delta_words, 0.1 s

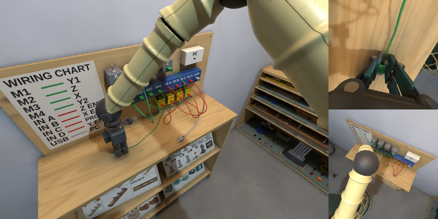R -187 558 388, 0 100 0, 55 0 -84, 19. Camera 1387, 0 64 77, 100 -1 0

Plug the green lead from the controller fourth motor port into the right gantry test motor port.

R right 9 up 22 near 13 cw 4 close 10
